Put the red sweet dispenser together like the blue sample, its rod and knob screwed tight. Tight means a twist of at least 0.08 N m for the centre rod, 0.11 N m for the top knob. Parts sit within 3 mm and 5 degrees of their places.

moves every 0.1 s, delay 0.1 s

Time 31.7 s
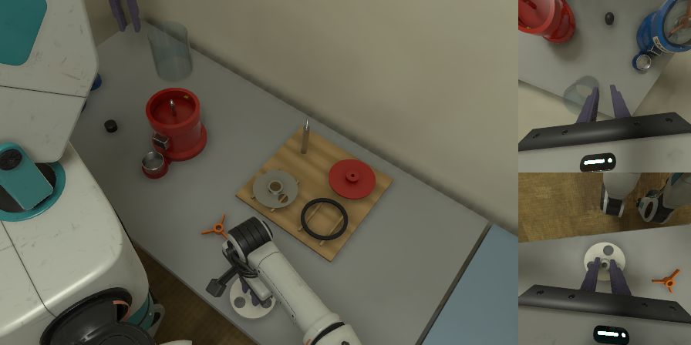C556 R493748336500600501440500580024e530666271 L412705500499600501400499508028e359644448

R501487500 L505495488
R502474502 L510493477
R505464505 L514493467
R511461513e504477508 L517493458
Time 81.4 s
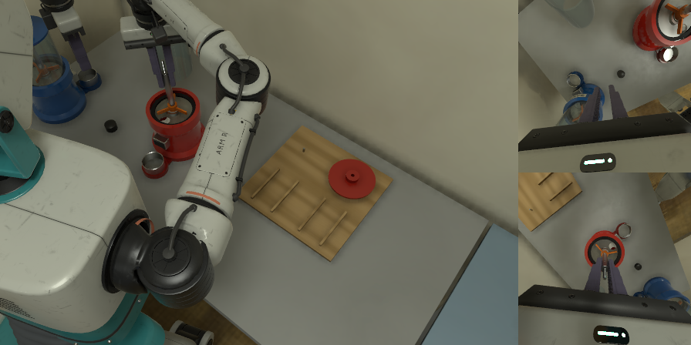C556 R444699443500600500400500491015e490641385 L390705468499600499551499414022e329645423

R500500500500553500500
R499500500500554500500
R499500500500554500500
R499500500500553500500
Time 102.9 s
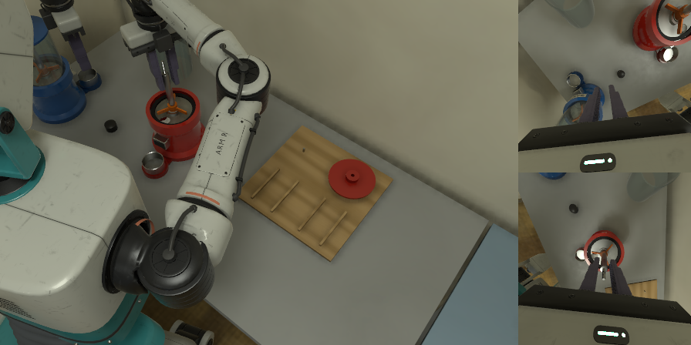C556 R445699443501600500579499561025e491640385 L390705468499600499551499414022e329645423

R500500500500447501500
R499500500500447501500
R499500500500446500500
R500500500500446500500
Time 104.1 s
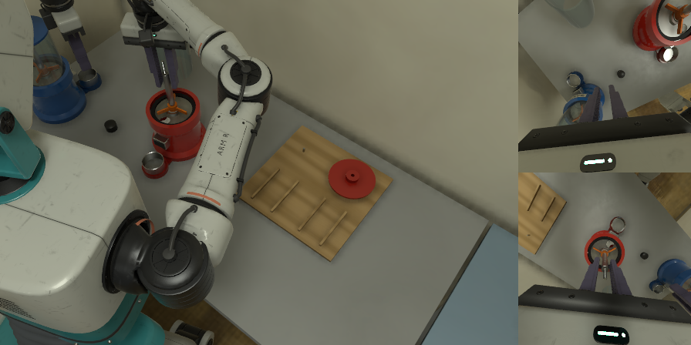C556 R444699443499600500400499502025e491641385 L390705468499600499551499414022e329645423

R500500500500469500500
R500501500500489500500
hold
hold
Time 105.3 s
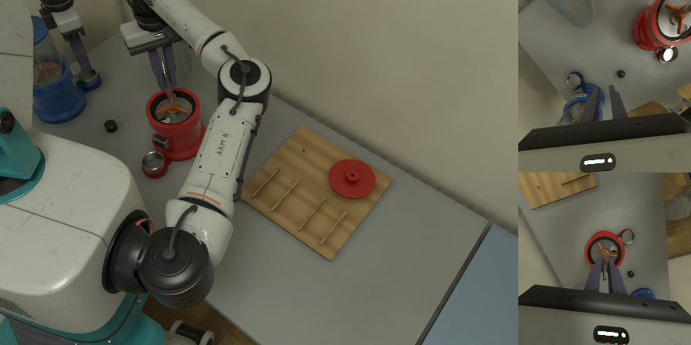C556 R444699443499600500411499455015e491641385 L390705468499600499551499414022e329645423

hold
R500500500500500500495
R500500500500503500504
R500500500500522500500
R500500500500543500500
R500500500500552500500
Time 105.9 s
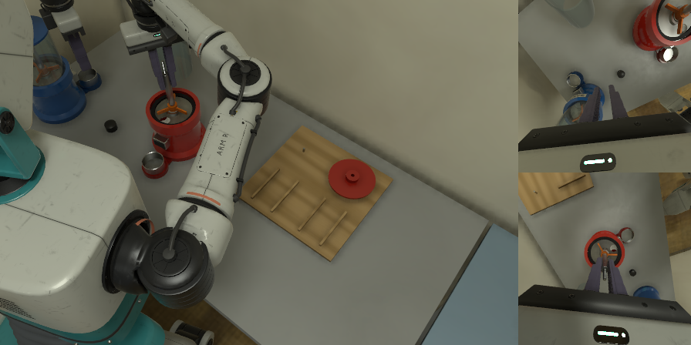C556 R444699443500600500405500469015e491641385 L390705468499600499551499414022e329645423

R500500500500554500500
R500500500500554500500
R500499500500554500500
R500499500500554500500
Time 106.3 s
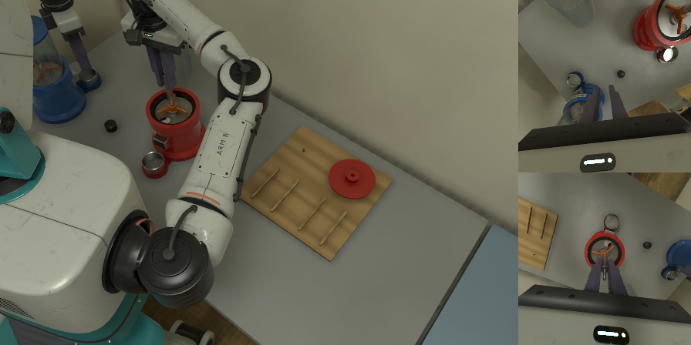C556 R444700443500600500412500547015e491641385 L390705468499600499551499414022e329645423

R500499500500554500500
R500499500500554500500
R500499500500554500500
R500499500500554500500
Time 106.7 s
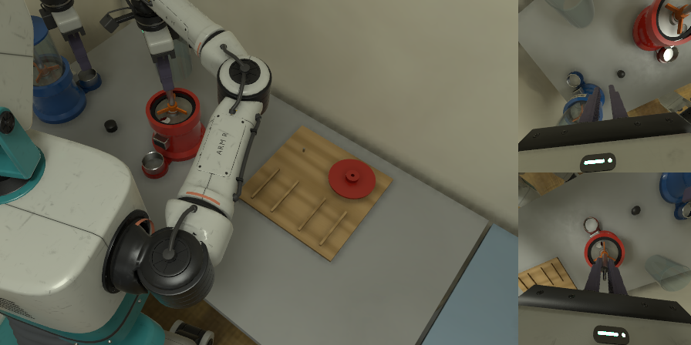C556 R444700443500600500475500597015e491641385 L390705468499600499551499414022e329645423

R500499500500554500500
R500499500500554500500
R500499500500554500500
R500499499500553500500
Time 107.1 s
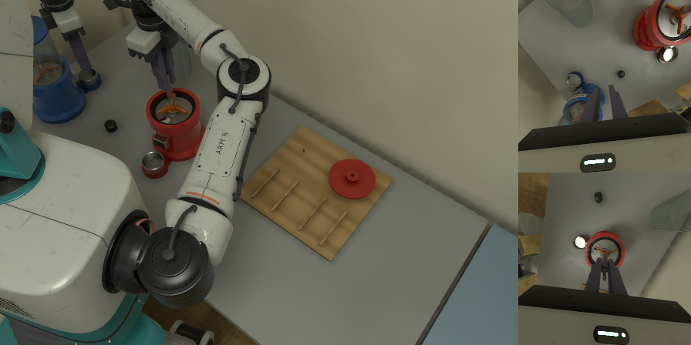C556 R444700443500600500554500584015e491640385 L390705468499600499551499414022e329645423

R500499499500553499500
R500499499500554500500e498502502
R500499499500554500500
R500499500500554500500
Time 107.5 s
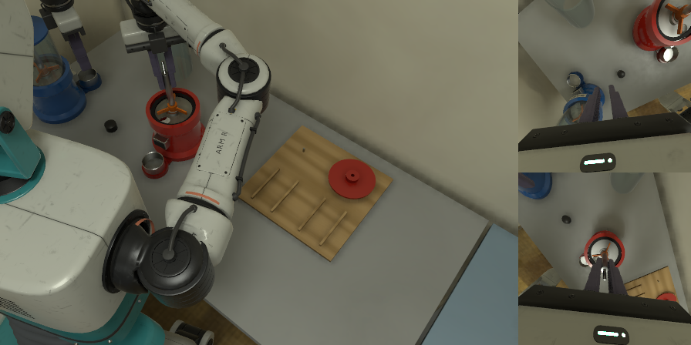C556 R445700443500600500598500518015e491640385 L390705469499600499551499414022e329645423

R500499500500554500500
R500499500500554500500
R500499500500554500500
R500499500500554500500
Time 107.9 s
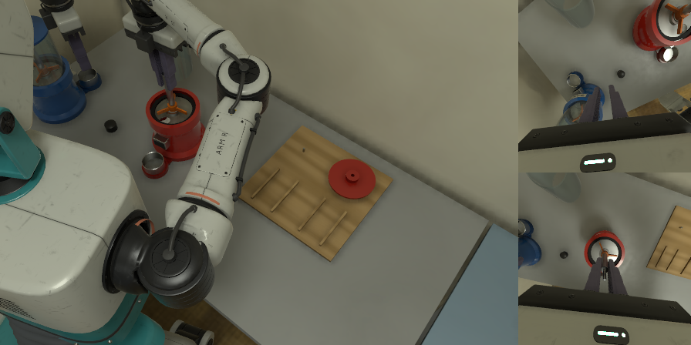C556 R444700443500600500580500440015e491640385 L390705468499600499551499414022e329645423

R500499500500554500500
R500499500500554500500
R500500499500554500500
R500500499500554500500
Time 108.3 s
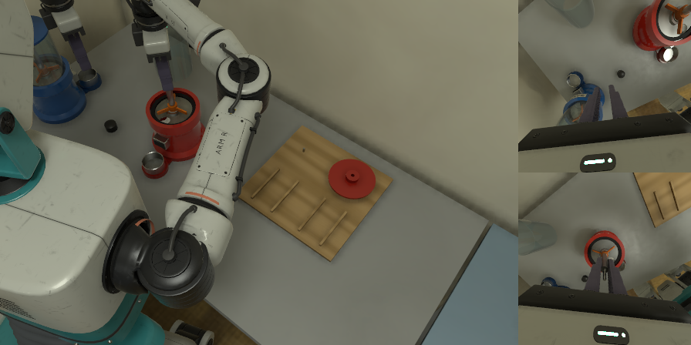C556 R444700443500600500510500401015e491640385 L390705468499600499551499414022e329645423

R500500500499550500500
R500500500499531500500
hold
hold
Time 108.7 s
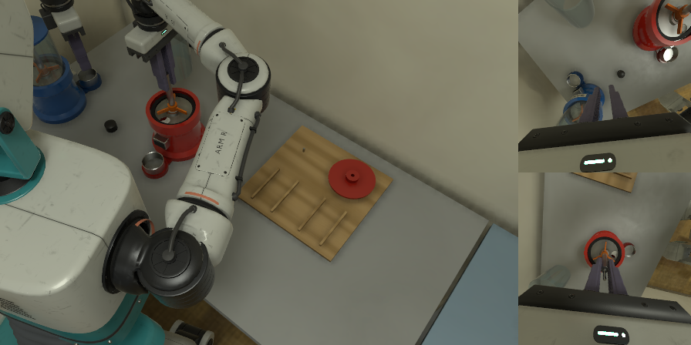C556 R444700443500600500446500416015e491639385 L390705468499600499551499414022e329645423

hold
R500500500500500500514
R500500500500500500510
hold
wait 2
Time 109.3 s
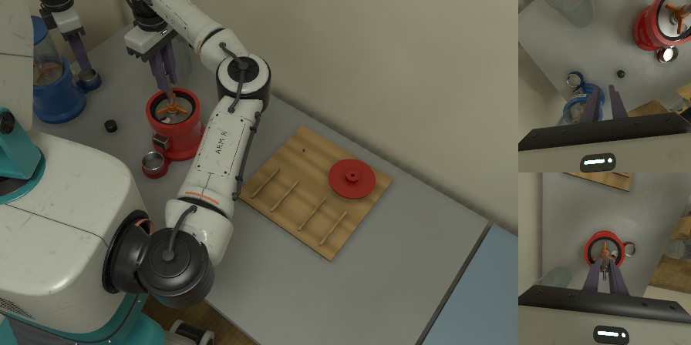C556 R444700443500600500445500417029e491639385 L390705468499600499551499414022e329645423

hold
R500500500500488500500
R500500500500467500500
R500500500500454500500
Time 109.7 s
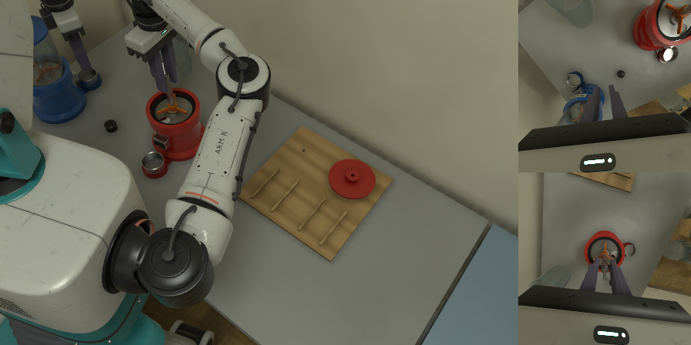C556 R444700443500600500451500413025e491639385 L390705468499600499551499414022e329645423

R500500500500450500500
R500499500500449500500
R500499500500448500500
R500500500500448500500
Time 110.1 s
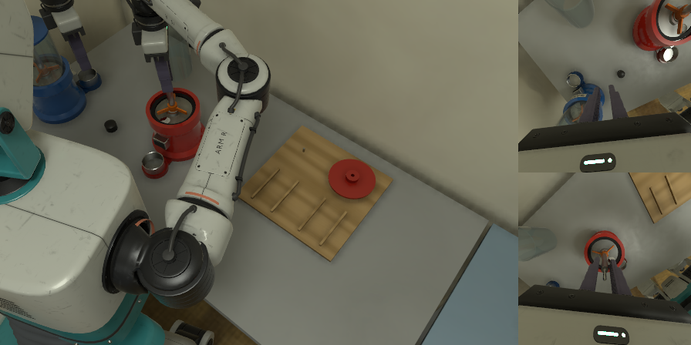C556 R444700443500600499523499403025e491640385 L390705468499600499551499414022e329645423

R500501500500449500500
R499500500500449500500
R499500500500448500500
R500500500500449500500
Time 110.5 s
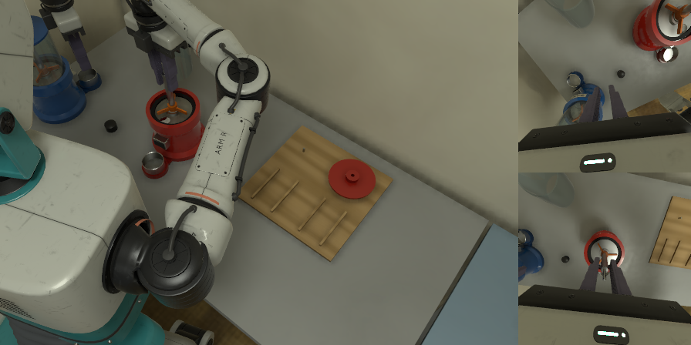C556 R444700443500600499585499447025e490640385 L390705468499600499551499414022e329645423

R501500500500449500500
R501500500500449500500
R500500500500449500500
R500500501500448500500
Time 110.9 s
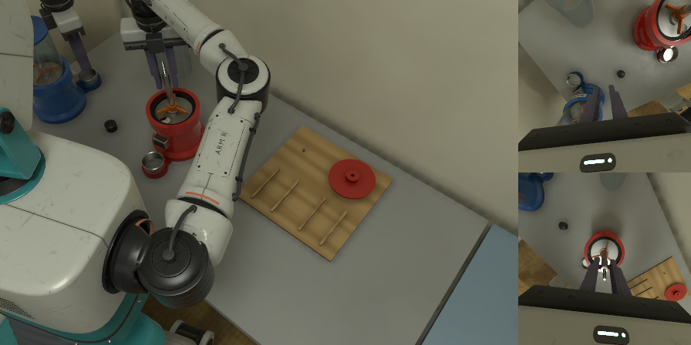C556 R445700443501600500597499523025e491640385 L390705468499600499551499414022e329645423

R500500501500448500500
R499500500500461500500
R499500500500482500500
R500500500
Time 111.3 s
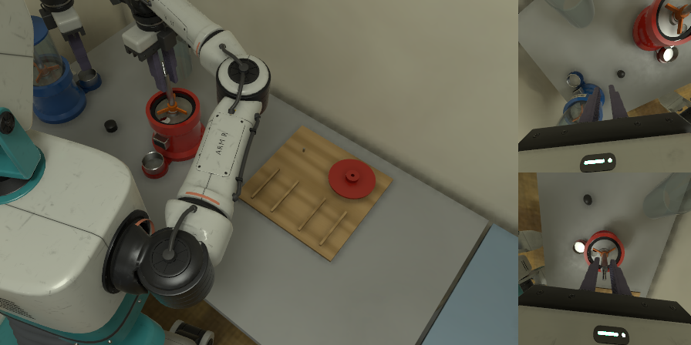C556 R444700443501600500559499581025e491640385 L390705468499600499551499414022e329645423

hold
R500500500499500500500
hold
R500500500
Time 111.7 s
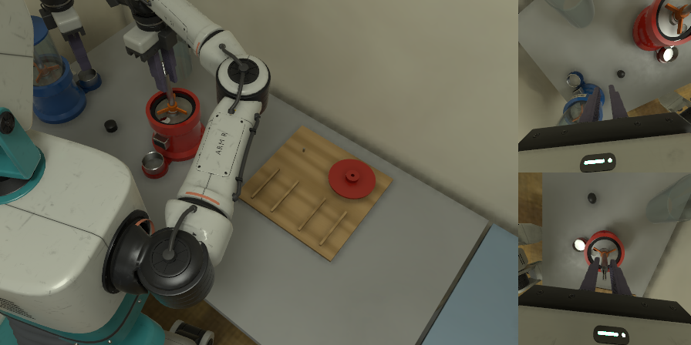C556 R445700443501600500555500583025e490640385 L390705468499600499551499414022e329645423

R501500500501500500494
hold
R500500500
R499500500500500500494
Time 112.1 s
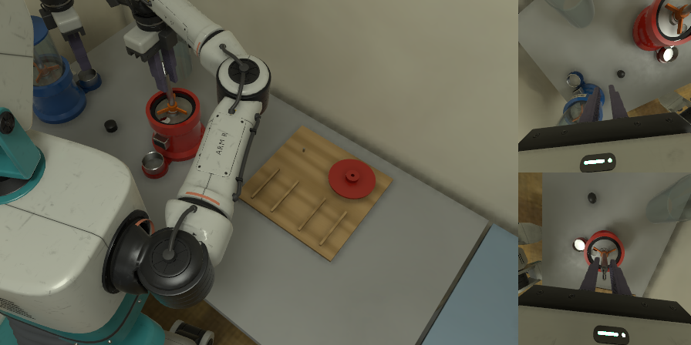C556 R445700443501600500555499584021e491640385 L390705468499600499551499414022e329645423

hold
R500500500500500500495
hold
R500500500500500500495
R500500500500512500504
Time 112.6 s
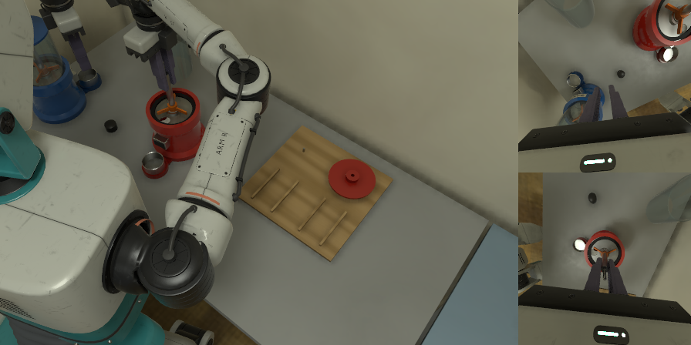C556 R445700443501600500555499583015e491641385 L390705468499600499551499414022e329645423

R500500500500534500500
R500500500500549500500
R500500500500554500500
R500500500500554500500
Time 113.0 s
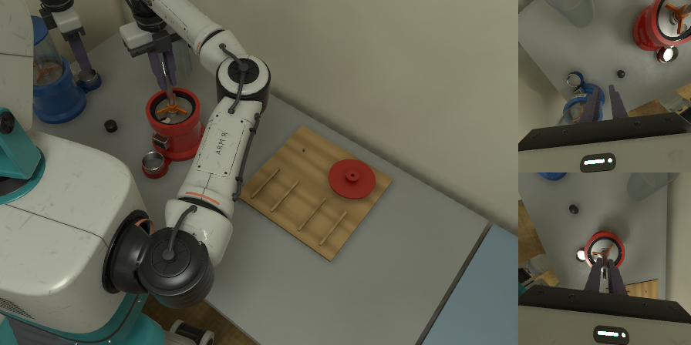C556 R445700443501600500590500543015e491640385 L390705468499600499551499414022e329645423

R500500500500554500500
R500500500500554500500
R500500500500554500500
R500500500500554499500
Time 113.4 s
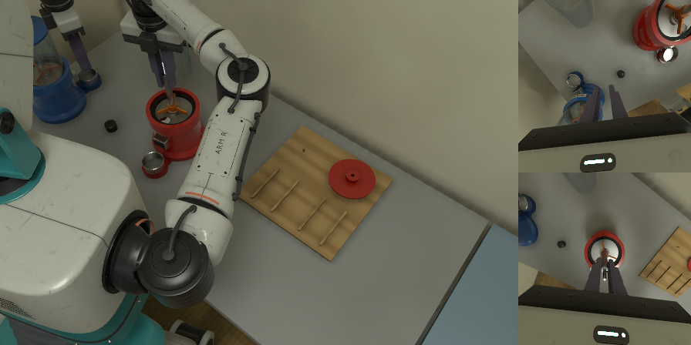C556 R444700443500600499593500462015e491640385 L390705468499600499551499414022e329645423

R500500500500554499500
R500500500500554500500
R500500500500554500500e500503501
R500500500500542499500
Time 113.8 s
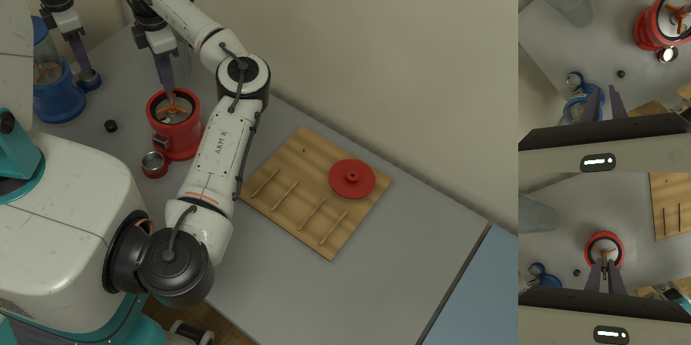C556 R444700443500600500536500407015e491639385 L390705468499600499551499414022e329645423

R499500499500521500504
hold
R500500500499501500500
hold
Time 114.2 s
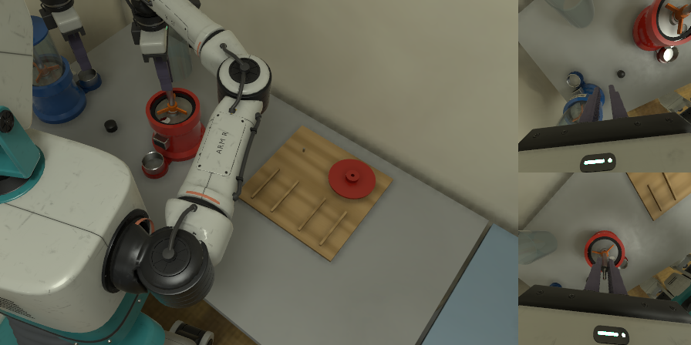C556 R444700443500600500508500400015e491640385 L390705469499600499551499414022e329645423

hold
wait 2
R500500499500515500500
R500500499500527500500
R501500500499520500500
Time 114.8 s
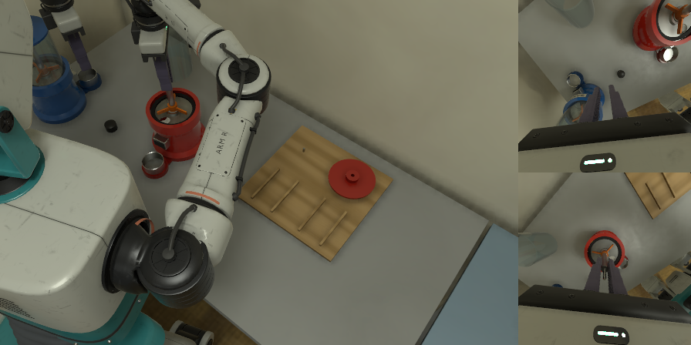C556 R444700443500600500499500400015e491640385 L390705468499600499551499414022e329645423

hold
hold
hold
hold
R501500499500500499519
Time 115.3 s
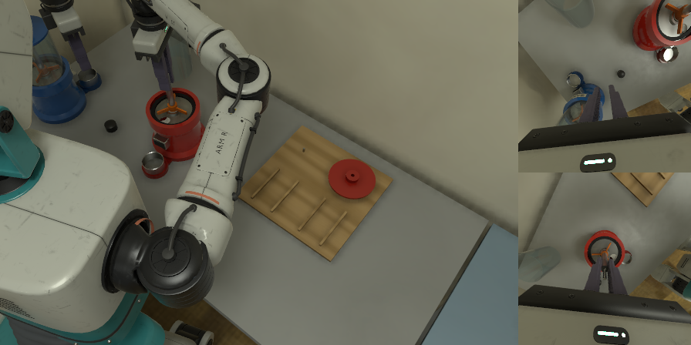C556 R444700443499600500482499402015e491640385 L390705468499600499551499414022e329645423

hold
hold
hold
hold
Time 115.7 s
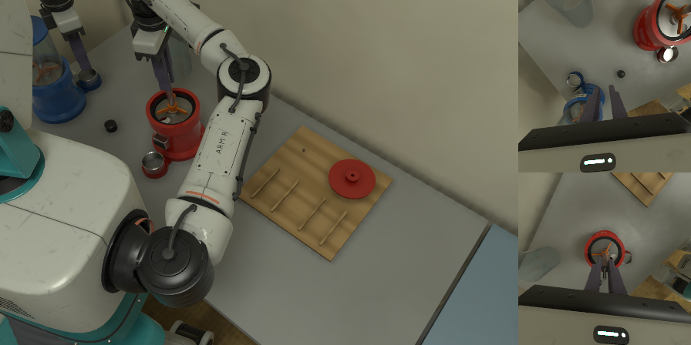C556 R444700443500600500482500402023e491640385 L390705468499600499551499414022e329645423

hold
R499497500
R499492500
R501483499
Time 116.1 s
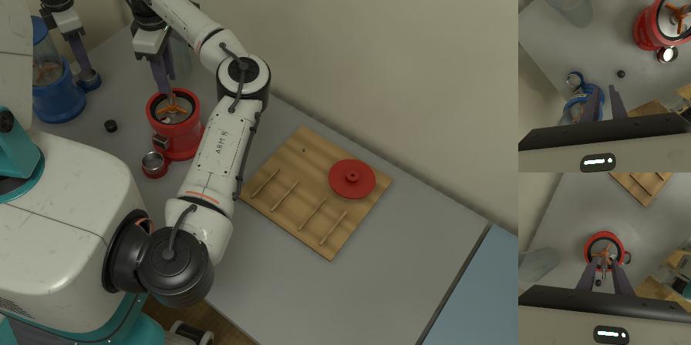C556 R444699443500600499482500402034e491640385 L390705468499600499551499414022e329645423

R505474498
R512473496500499500500
R518478493500498501500
R525487489
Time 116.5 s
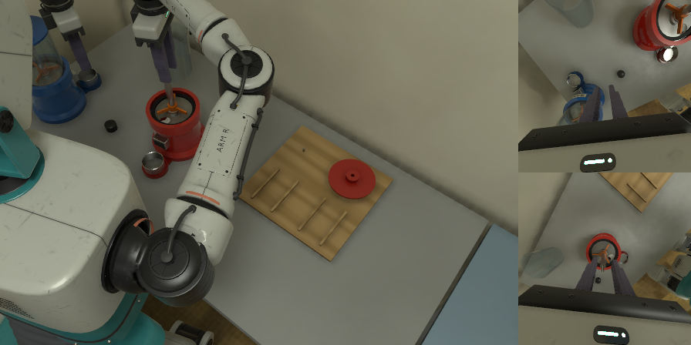C556 R448688441500600500483500401034e492635384 L390705468499600499551499414022e329645423

R532496486500498500500
R537506483
R539515480499498500500
R539521480499497500500
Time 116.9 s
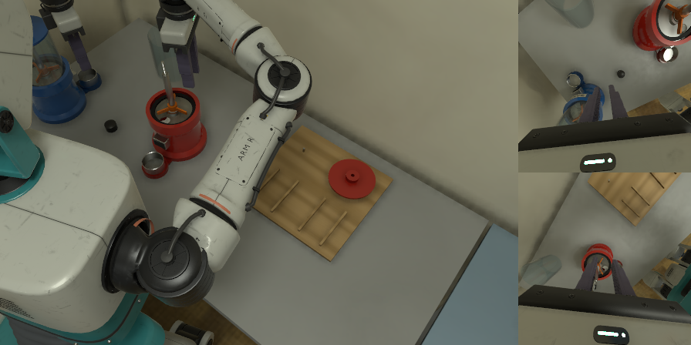C556 R462688435500600500486500401034e506635378 L390705468499600499551499414022e329645423

R537524482499497500500
R533524485
R527522488499499500500
R519517492
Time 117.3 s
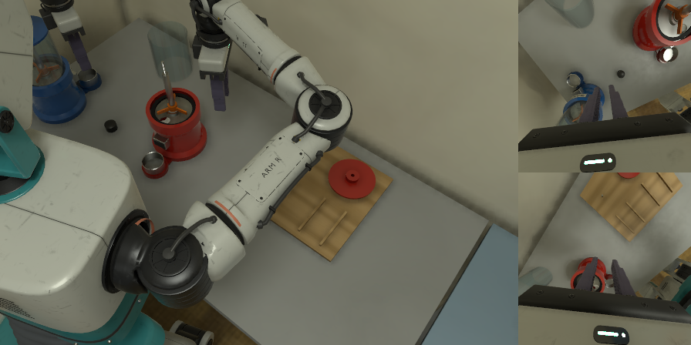C556 R478698427499600500489500401034e521641369 L390705468499600499551499414022e329645423

R512511495
R507507497
hold
hold
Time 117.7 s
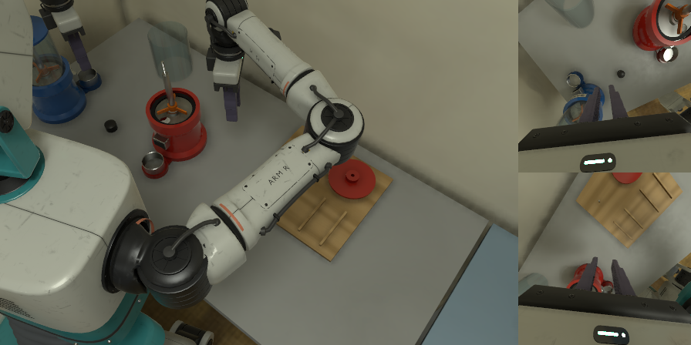C556 R483703425499600499490499401034e525644365 L390705468499600499551499414022e329645423

hold
hold
B500500499
B500500493
B500500483
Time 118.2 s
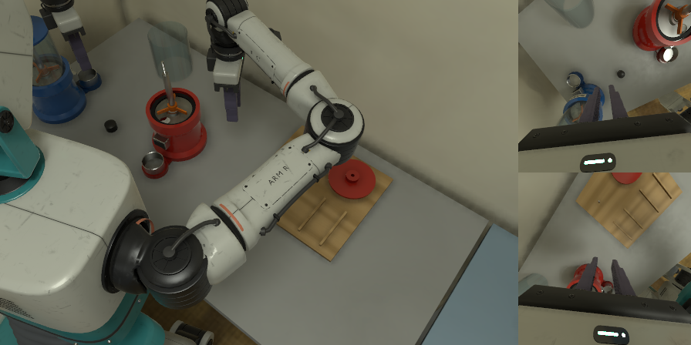C556 R483703425500600499489499401034e526644364 L391705469499600499550499414022e329645423

B500500470
L502500500 B500500458
R501500499 B500500447
R501500499 B500500439
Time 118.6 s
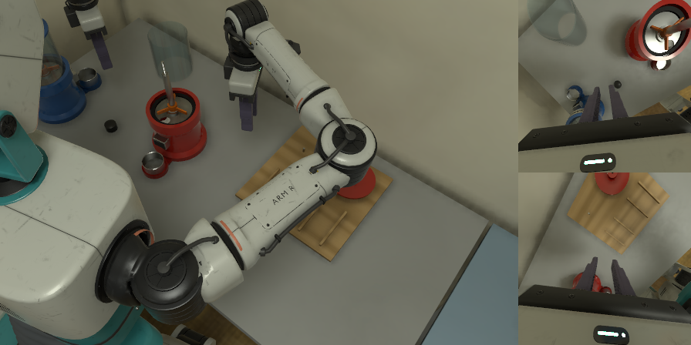C556 R494703417500600499479499402034e529644354 L407705470499600499541499409022e339645430

B500500432
B500500428
L501500500 B500500426
R500500499 B500500425
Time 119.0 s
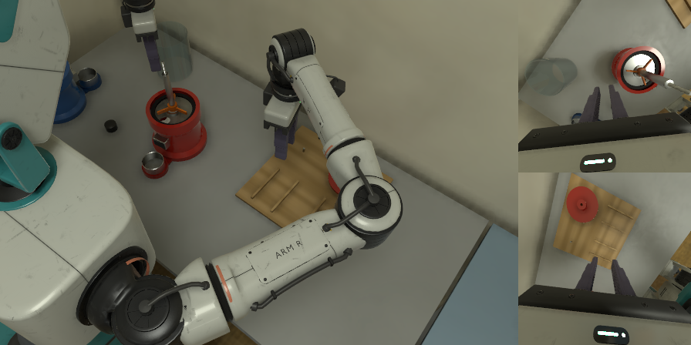C556 R513703396499600500459499409034e534644329 L439705467499600499521499402022e363645442

B500500427
B500500432
R500500501500500499500 B500500438
B500500446
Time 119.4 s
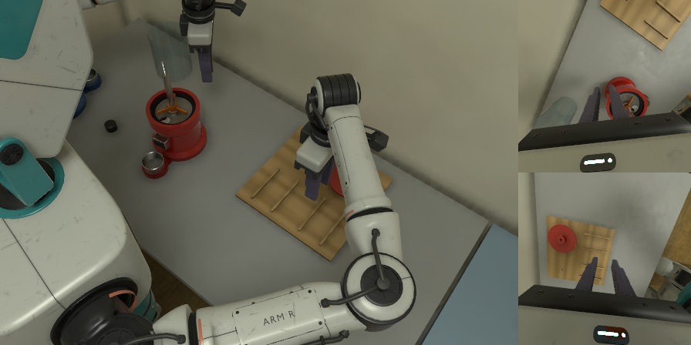C556 R527703372499600500440499420034e533644300 L471705456498600499499499400022e392645449

L499499500 B500500456
B500500468
L499500501 B500500480
R499500501
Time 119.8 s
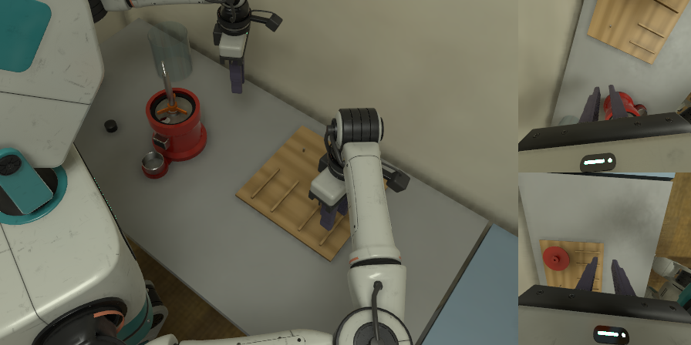C556 R533703357500600500431500428034e529644283 L487705448498600500487499401022e410645450

R499500502 L499501501
L499500501
hold
hold
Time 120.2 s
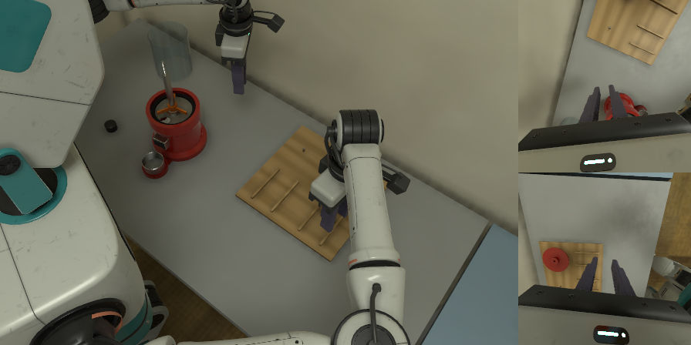C556 R533703357500600500430500428034e529644282 L487705448499600500486499401022e411645450

hold
hold
L496500504500501500540
L492501509500502500540
L485501518500506500540
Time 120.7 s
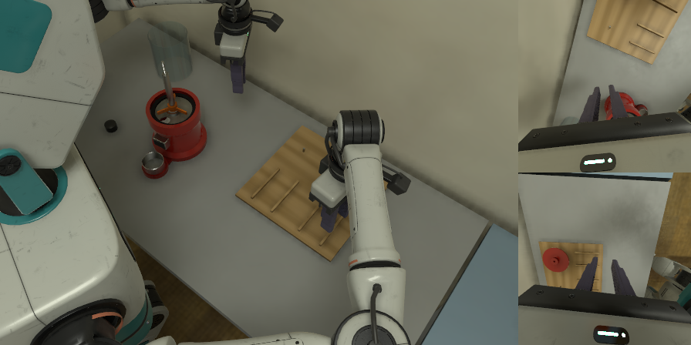C556 R533703356500600500430500428034e529644282 L486705449499600500485499401024e410645450

L478501526500512500540
L473500532500520500540
L471500536500526500540
L469500538500528500540
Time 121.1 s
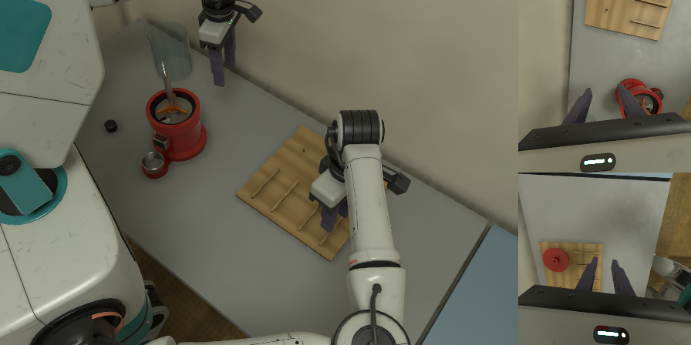C556 R533703357500600500430500428034e529644282 L476705461499600500463500407073e402646453

L467500537500529501540
L468500537500529501526
L469500538500529500500
L469500538500530500500
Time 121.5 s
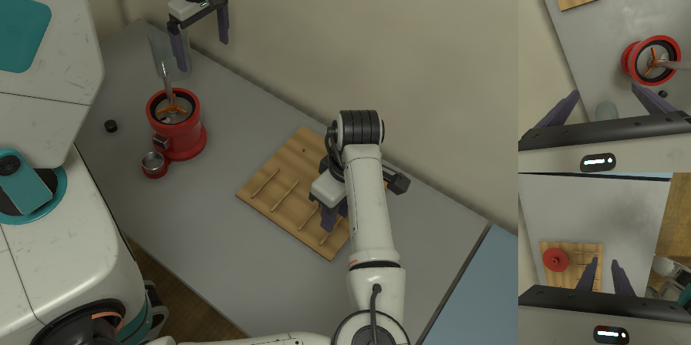C556 R533703356500600500430500428034e529644282 L462705477499600500427499432128e391646454

L468501537500530500500
L468502537501529500500
L468502537501528500500
L470504536500527500500
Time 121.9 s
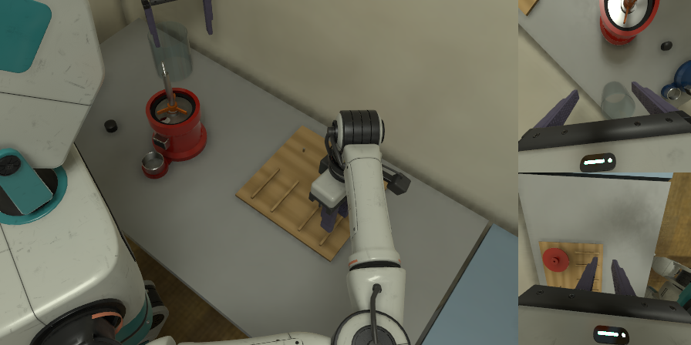C556 R533703356500600500430500428034e529644282 L447706493499600501404500471128e384647454

L473508534500525501500
L478512528501517501500
L483514520501509500500
L490513511501504500500
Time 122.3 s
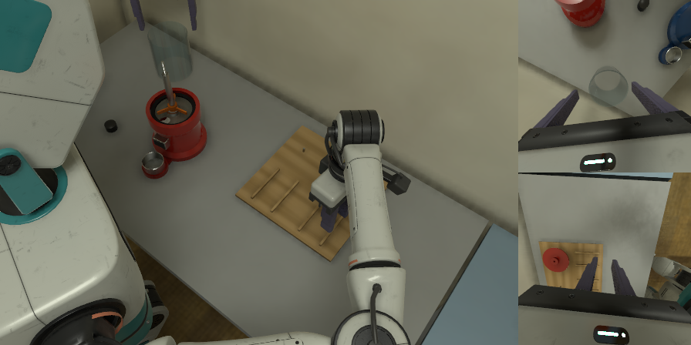C556 R533703357500600500430500428034e529644282 L435710507499600500400499501128e384648454

L496511504
L499506501
hold
hold
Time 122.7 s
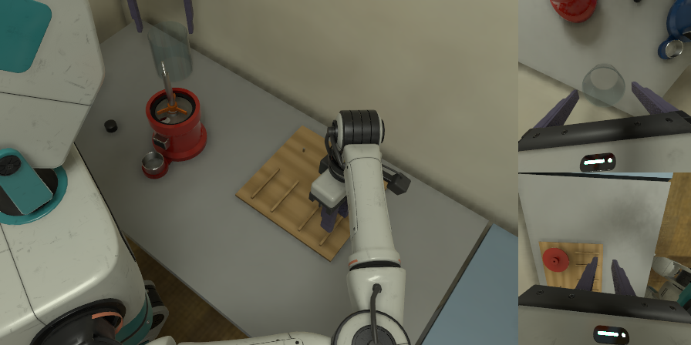C556 R533703356500600500430500428034e529644282 L433714509499600501400499503128e383649454

hold
L501505500
L502510500
L502516499
L501520499
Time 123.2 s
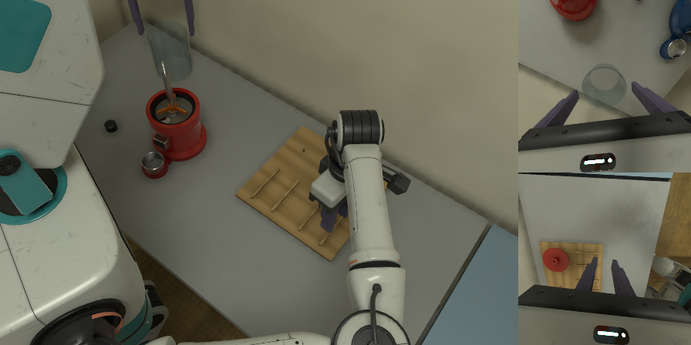C556 R533703356500600500430500428034e529644282 L434717508499600501400499503128e384650454

L501519500
L501515500
L501510500
L500506500501500500500
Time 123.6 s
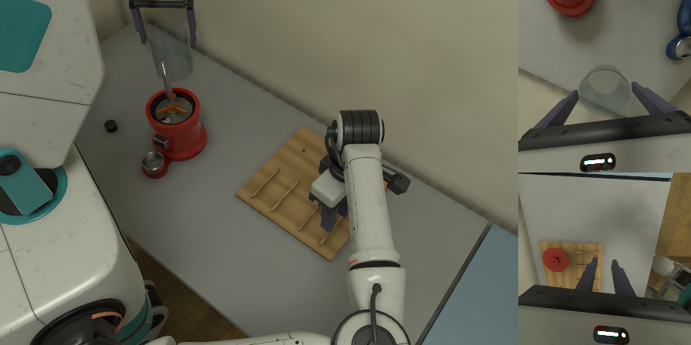C556 R533703357500600500430500428034e529644282 L434724508499600501400499503128e384653454

hold
hold
hold
L500500500500500500470
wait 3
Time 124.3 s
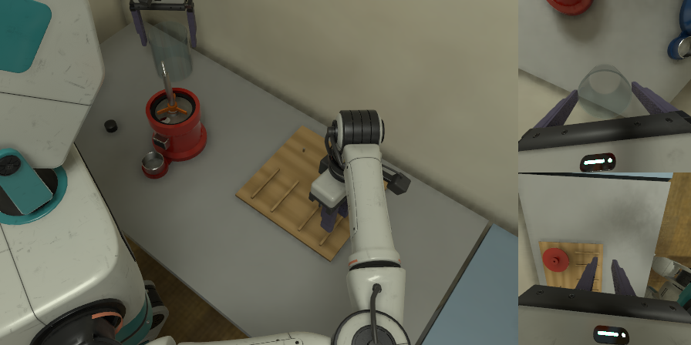C556 R533703356500600500430500428034e529644282 L434725508499600502400499503128e384653454

hold
hold
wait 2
L501496500
L501491500e501493501
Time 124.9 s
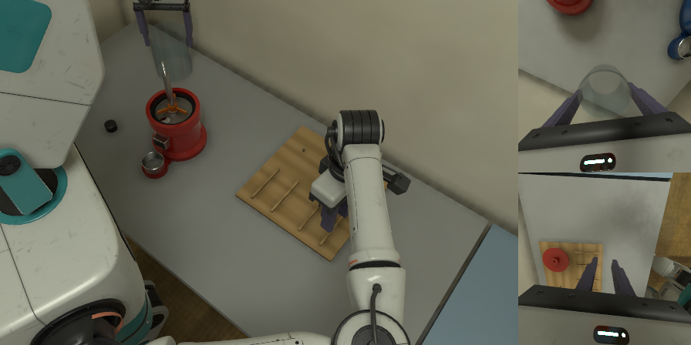C556 R533703356500600500430500428034e529644282 L434725508499600502400499503108e384653454

L502482498
L504472496
L510467490
L519466482
